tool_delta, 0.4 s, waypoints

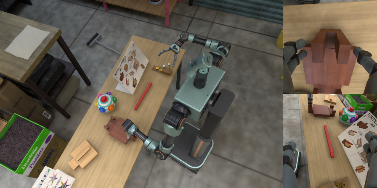R 44 1495 1083, -67 47 -58, -73 -27 62, 126, tips 0 -75 146, 12 74 147, -12 74 147. L -264 1731 526, 0 100 1, -51 1 -86, 90, tips 0 54 146, 12 -53 147, -12 -53 147. Base. Camera 1845, -10 88 46, 99 11 0

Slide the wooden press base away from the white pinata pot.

R500500500500500500500 L500500500500500500471t500487500i500518500m500518500 B500500500
